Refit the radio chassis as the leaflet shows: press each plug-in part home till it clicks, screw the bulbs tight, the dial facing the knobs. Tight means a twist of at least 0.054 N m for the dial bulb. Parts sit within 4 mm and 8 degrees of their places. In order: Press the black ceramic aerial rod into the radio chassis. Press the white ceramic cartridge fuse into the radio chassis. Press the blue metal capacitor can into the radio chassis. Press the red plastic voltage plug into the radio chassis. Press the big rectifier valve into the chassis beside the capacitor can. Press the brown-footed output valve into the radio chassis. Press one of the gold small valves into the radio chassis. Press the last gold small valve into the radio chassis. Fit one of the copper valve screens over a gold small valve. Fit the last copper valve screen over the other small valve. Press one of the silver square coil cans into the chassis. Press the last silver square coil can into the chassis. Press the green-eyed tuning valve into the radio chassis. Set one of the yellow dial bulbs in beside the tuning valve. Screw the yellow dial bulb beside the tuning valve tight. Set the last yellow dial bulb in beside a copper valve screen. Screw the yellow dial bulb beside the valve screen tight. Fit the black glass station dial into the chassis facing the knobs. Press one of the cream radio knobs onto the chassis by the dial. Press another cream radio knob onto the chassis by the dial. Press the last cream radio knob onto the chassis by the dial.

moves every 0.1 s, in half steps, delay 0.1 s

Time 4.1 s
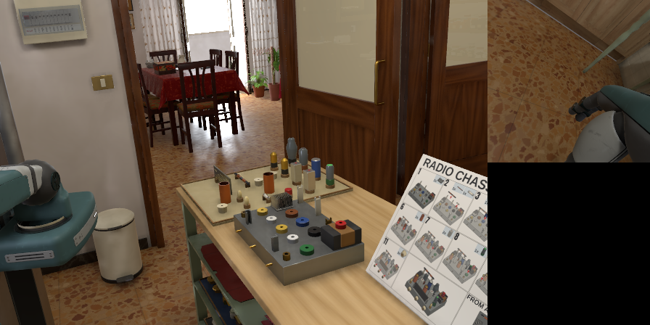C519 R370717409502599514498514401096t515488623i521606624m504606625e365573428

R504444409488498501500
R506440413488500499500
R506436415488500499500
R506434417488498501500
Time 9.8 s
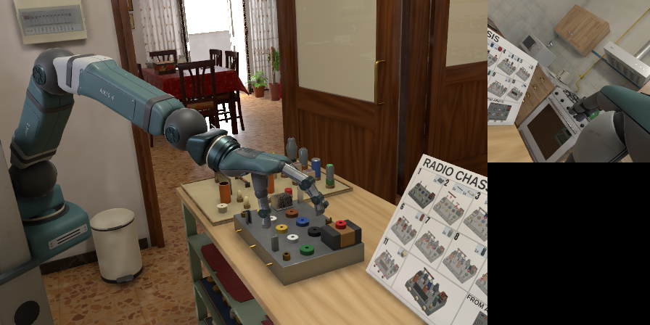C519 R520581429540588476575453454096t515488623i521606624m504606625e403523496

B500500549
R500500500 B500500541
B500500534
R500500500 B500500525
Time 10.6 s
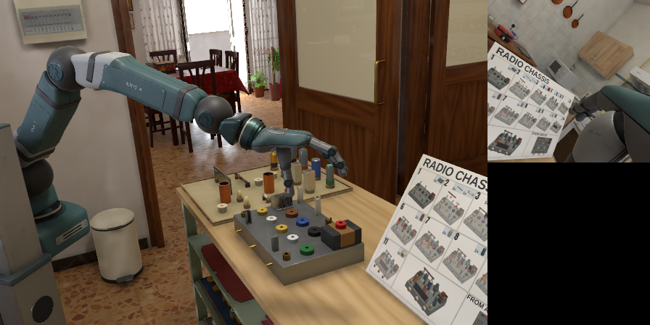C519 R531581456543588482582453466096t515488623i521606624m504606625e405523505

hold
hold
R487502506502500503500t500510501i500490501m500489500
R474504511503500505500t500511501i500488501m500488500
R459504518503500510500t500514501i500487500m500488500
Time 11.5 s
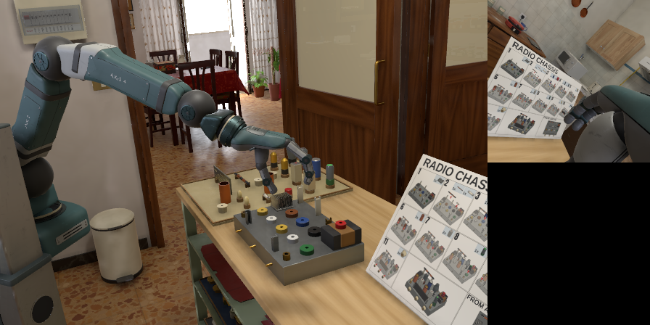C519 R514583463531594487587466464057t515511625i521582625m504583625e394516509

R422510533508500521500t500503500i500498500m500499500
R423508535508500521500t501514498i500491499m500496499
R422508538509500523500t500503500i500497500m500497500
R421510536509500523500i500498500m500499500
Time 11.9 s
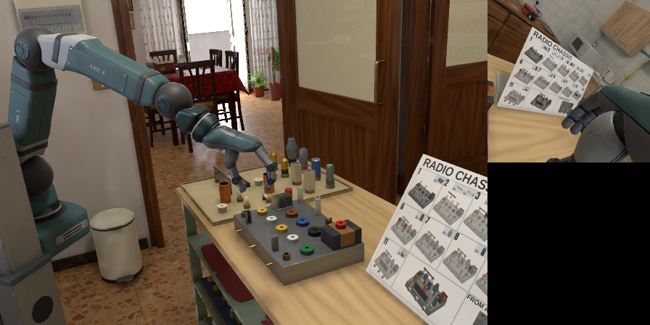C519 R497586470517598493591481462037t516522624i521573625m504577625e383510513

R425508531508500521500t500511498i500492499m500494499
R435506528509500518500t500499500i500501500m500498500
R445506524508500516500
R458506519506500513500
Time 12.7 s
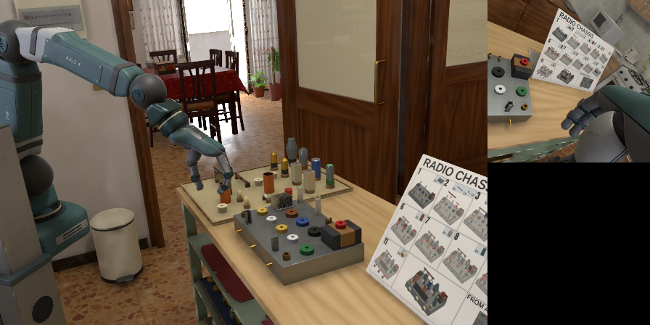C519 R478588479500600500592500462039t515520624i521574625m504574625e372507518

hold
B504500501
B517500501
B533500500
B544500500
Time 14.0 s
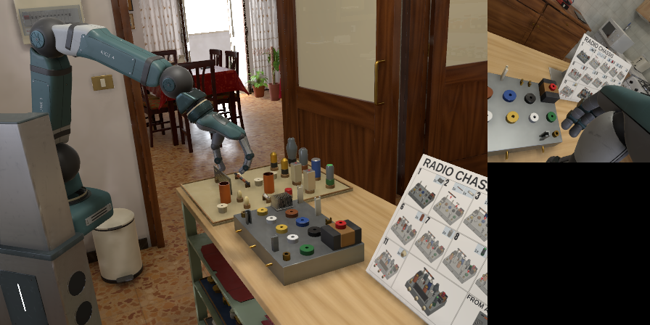C519 R490588514500600500595500469039t515520624i521574625m504574625e382507545

B512500553
B509500542
B505500525
hold
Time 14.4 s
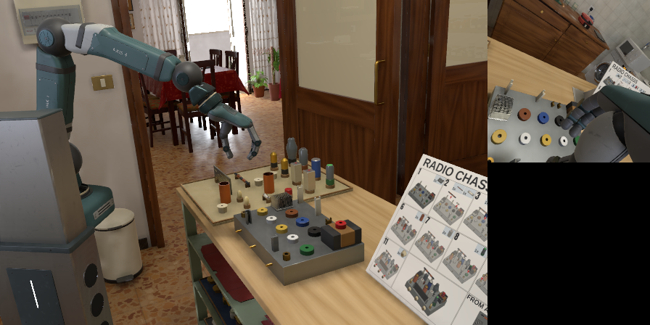C519 R493588534500600500598500481039t515520624i521574625m504574625e382507551

R499500498
hold
hold
hold
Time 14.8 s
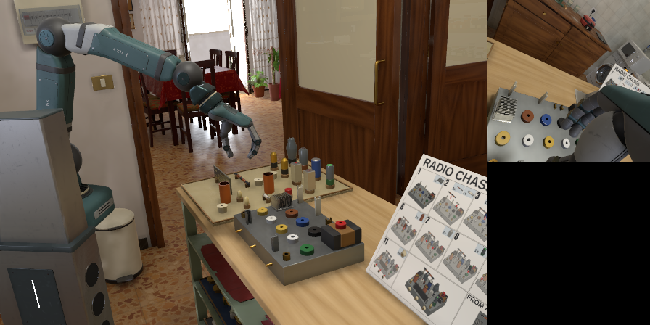C519 R493588534500600500598500481039t515520624i521574625m504574625e382507551

B501500505
B503500518
B505500536
B508500551
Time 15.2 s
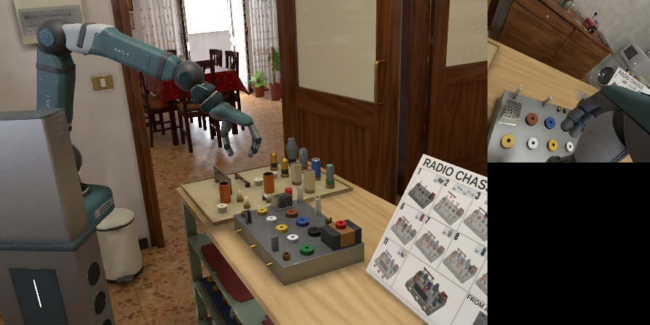C519 R494588542500600500599500486039t515520624i521574625m504574625e382507554

R501500502 B509501560
B510501562
B509500556
B507500545
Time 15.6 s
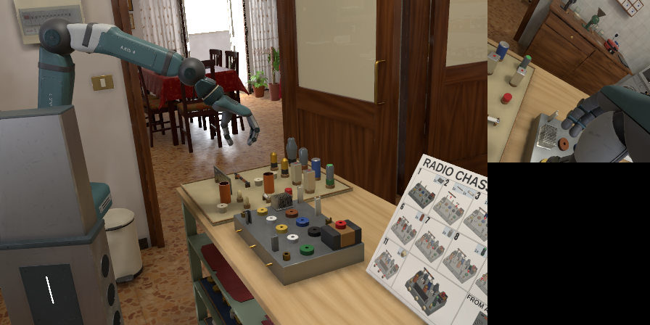C519 R492588569500600500600500504039t515520624i521574625m504574625e379507561

B504500529
R500500498
R500500498
hold
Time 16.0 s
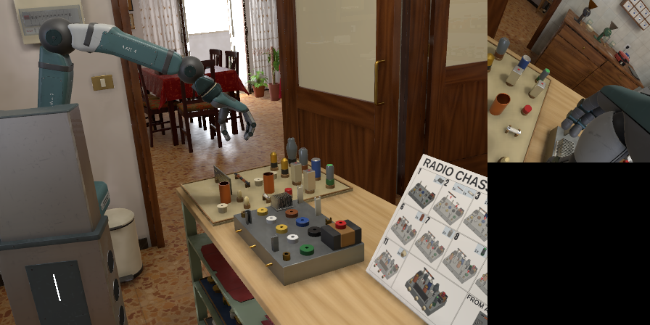C519 R490588577500600500600500509039t515520624i521574625m504574625e378507563

hold
hold
hold
B502500507
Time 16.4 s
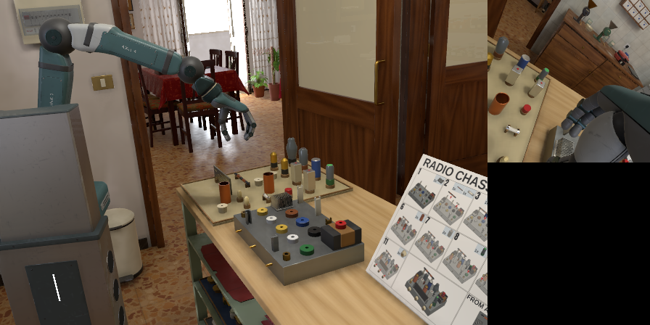C519 R490588576500600500600500509039t515520624i521574625m504574625e379507563

B507500521
B513500539
R498500504 B518501554
B520501563
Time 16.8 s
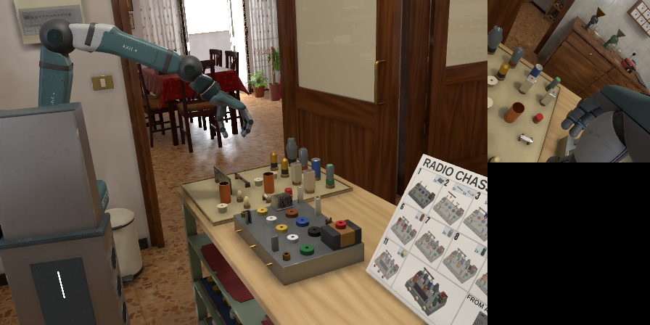C519 R486588595500600500598500519039t515520624i521574625m504574625e376507569

B521501565
B520501561
B517501552
B512501537
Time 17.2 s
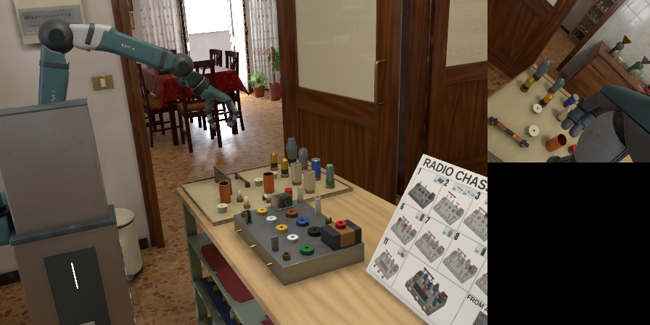C519 R474588624500600500593500536039t515520624i521574625m504574625e370507579

B507500518
R502500499
hold
hold
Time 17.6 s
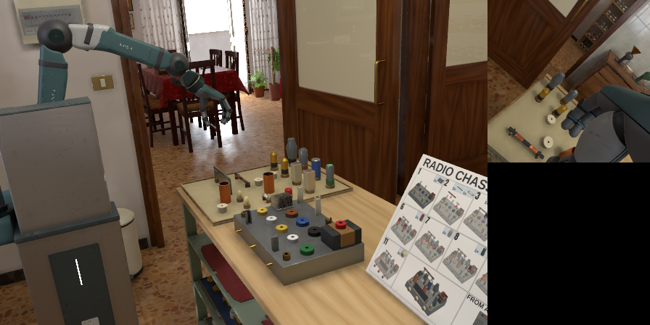C519 R471588629500600500592500539039t515520624i521574625m504574625e369507582

hold
hold
R508508502t500501500
R515518506t500507499i500496499m500498499
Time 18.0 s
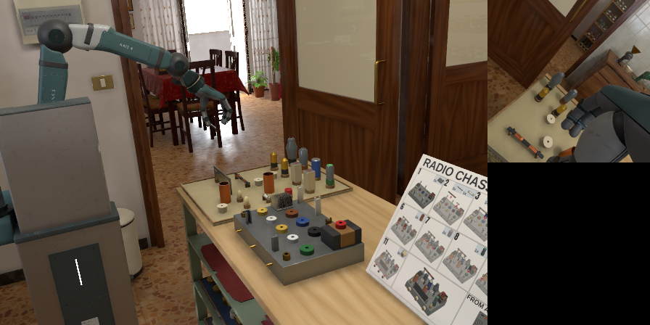C519 R472589629500600500592500539039t515520624i521574625m504574625e370507582

R526528513t500502500i500497500m500498500
R533536517t500507499i500495500m500497500
R539546518t500499501i500500501m500499501
R541552519t500505500i500497500m500499500
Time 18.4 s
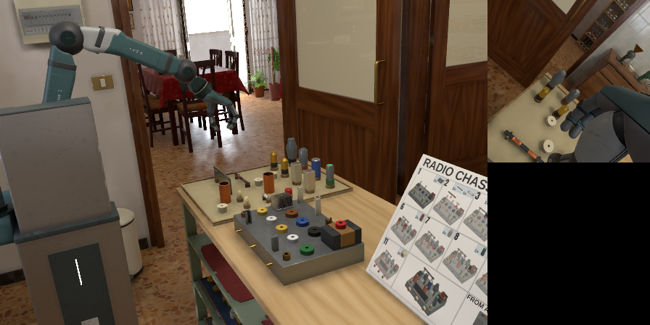C519 R478596632500600500592500539030t515525624i521570625m504571625e379510586

R542560521t500497500i500501500
R538564520t500497500i500501500
R531568516500500500500
R522568512
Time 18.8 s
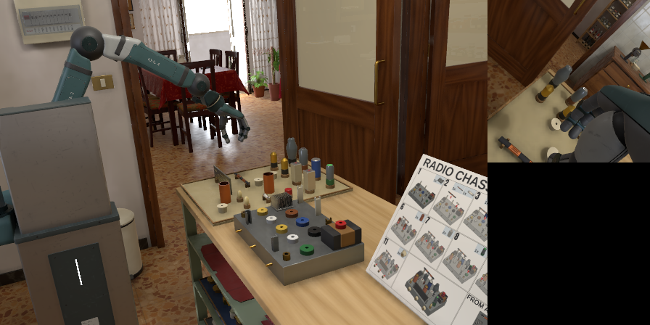C519 R487610636499600500592501539033t515523624i521571625m504571625e391515591

R513564507
R507554504
R502540499
R500530498
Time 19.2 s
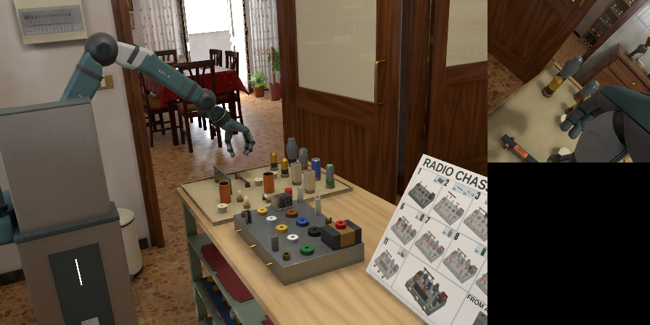C519 R489622637499600500592501539033t515522624i521571625m504571625e397520594

hold
R498504500
hold
R500500500
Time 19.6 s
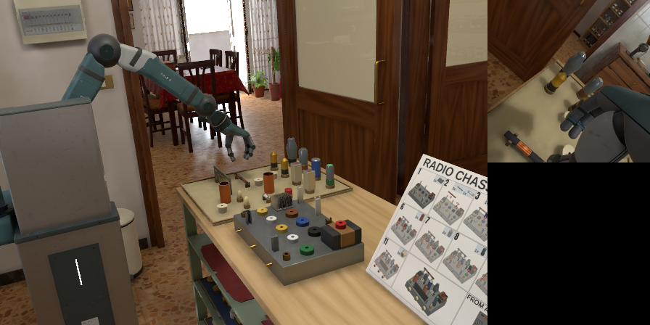C519 R488624637500600500592500539033t515522624i521571625m504571625e398520594

hold
R500506500
R499512498
R500520498
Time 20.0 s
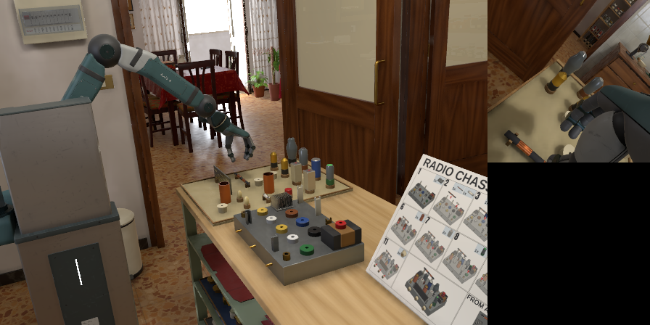C519 R488625637500600500592500539033t515522624i521571625m504571625e398521594

R502528499
R500534498
R500540498
R500542500500498498500
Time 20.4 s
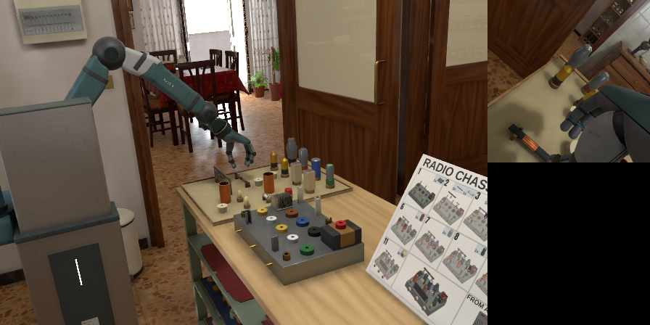C519 R489632637500600500592500539033t515522624i521571625m504571625e402523595

R498544500
R498538500500500500500
R500532500
R500524498
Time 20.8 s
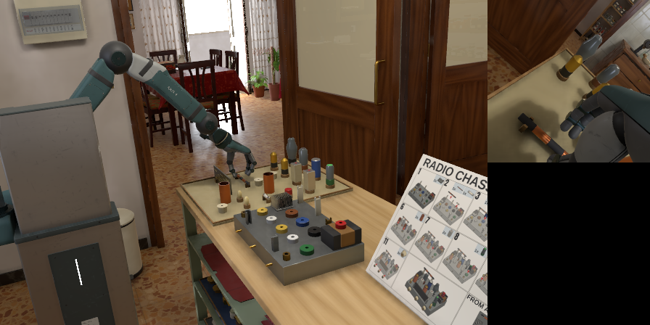C519 R489641637500600500592500540033t515522624i521571625m504571625e405527597

R499518498
R498510500
R500504500
hold
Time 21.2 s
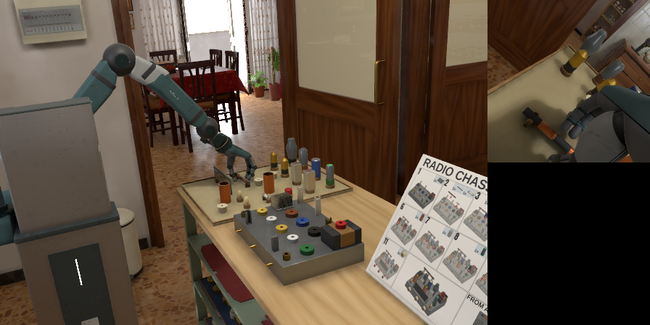C519 R489643637500600500592500539033t515522624i521571625m504571625e407528597

hold
R498500500t500505500i500495500m500496500
R498502500
R498502500i500495500m500496500
Rt500504500i500495500m500496500
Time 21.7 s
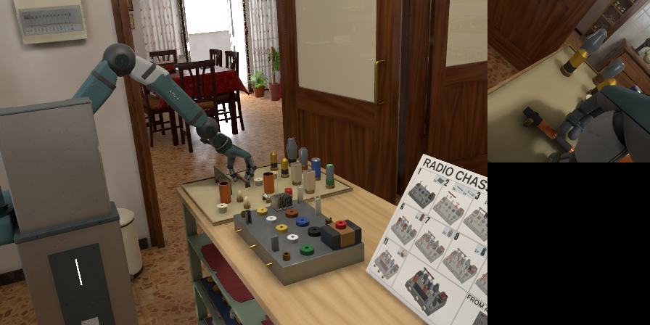C519 R488644636500600500592500539026t515526624i521567625m504567625e407528597

Rt500504500i500495500m500496500
Ri500495500m500496500
Rt500504500i500494500m500495500
Rt500504500i500494500m500496500
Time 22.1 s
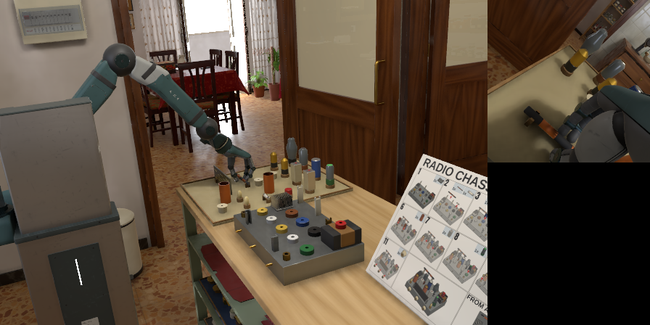C519 R488644636500600500592500539016t515530624i521561626m504563625e407528597

Rt500504500i500498500m500495500
Rt500504500i500500499m500495500
Rt499504500m499500500
Rt499504500m500501499
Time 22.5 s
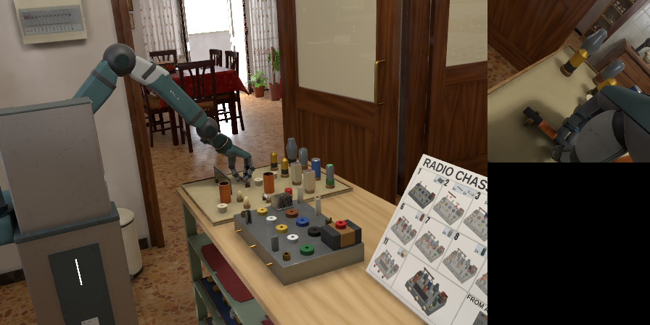C519 R488643636500600500592500539009t516535624i521559626m504559626e407528597

Rt500504500
Rt500502500m500499500
R500498500t501511496i499491497m500494498
R500496500t503522490i499484494m500491496
R500492502t504528486i499480492m501489495
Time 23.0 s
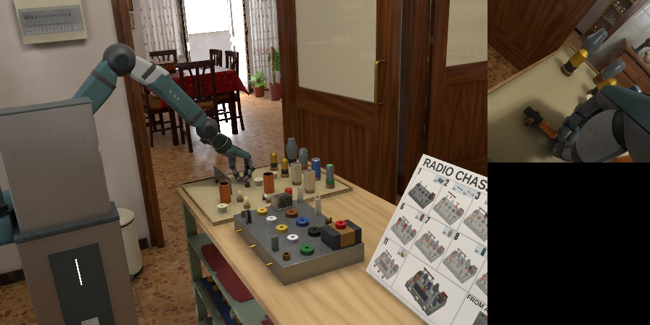C519 R488643636500600500592500539005t515539624i521559625m504559625e406528597

R500488502
R500484500t503527487
R502482499m500489495
R500482498
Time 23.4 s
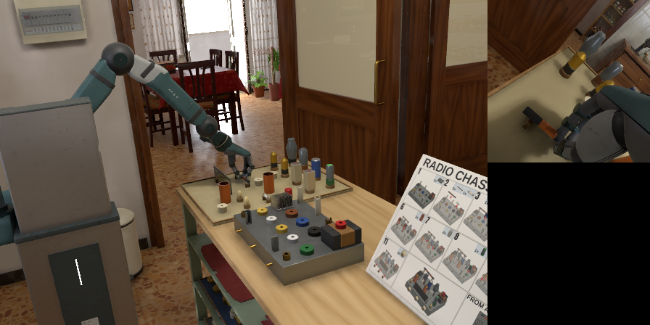C519 R488641637500600500592500540004t516540624i522558625m505559625e405526597

R500484500
R500488500
R500492500
R500496500
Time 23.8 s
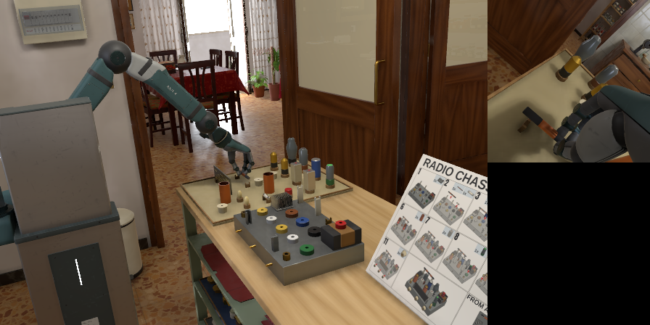C519 R488638636500600500592500539003t515540624i522558625m504559625e404525596

hold
hold
R500486500
R498470500
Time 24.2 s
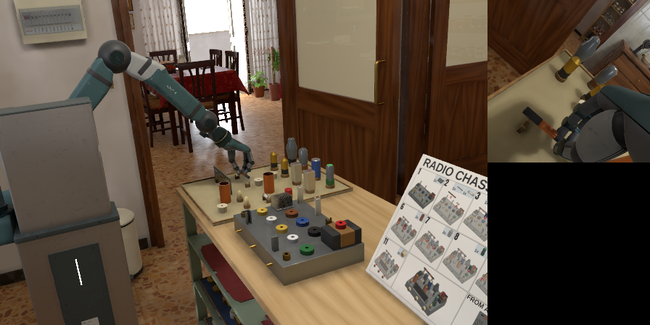C519 R488636637500600500592500539003t515540624i522558625m504559625e403525596

R498454500
R502444500
R512430503
R521422507
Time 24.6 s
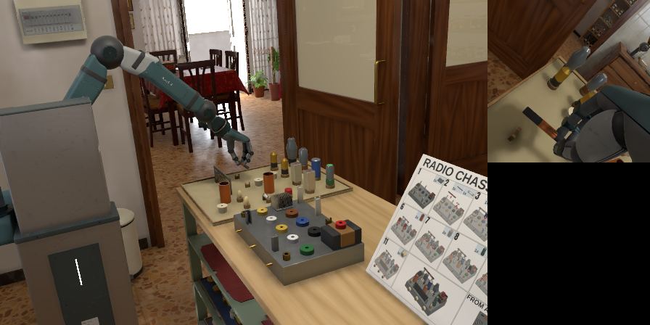C519 R489625637500600500592500539003t515540624i522558625m504559625e398520594

R531432510
R536450511500502502500
R534468511
R527478509
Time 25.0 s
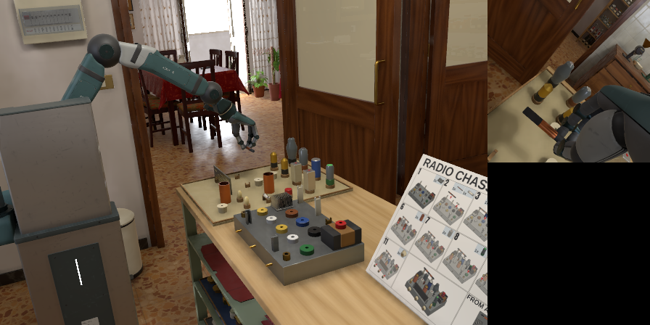C519 R496613639499600500592501539003t515540624i522558625m504559625e399521594

R515488504500500498500
hold
R500500500
hold
hold
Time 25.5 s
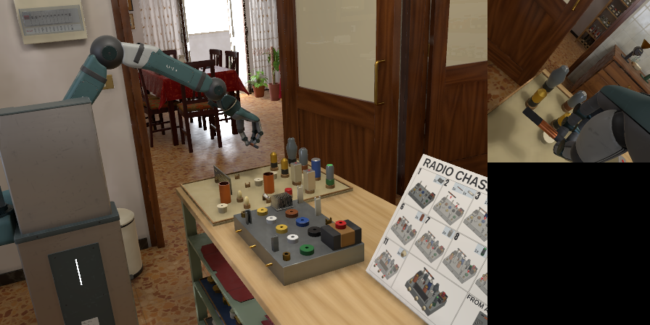C519 R498611640500600500592500539003t515540624i522558625m504559625e399521594

hold
B498500501
B491500501
B481500500
B470500498
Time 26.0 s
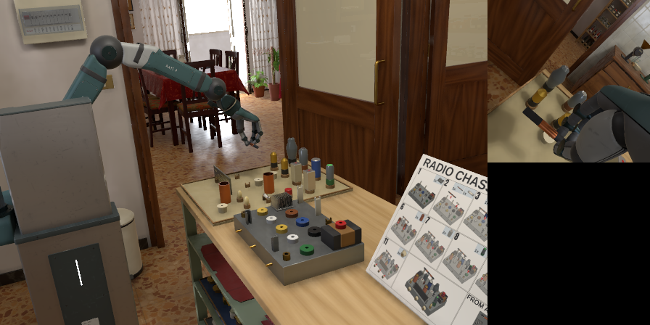C519 R498612638500600500592500539003t515540624i522558625m504559625e401521591

Rt504527487i497481491 B461500498
B453500498
B446500498
B440500499
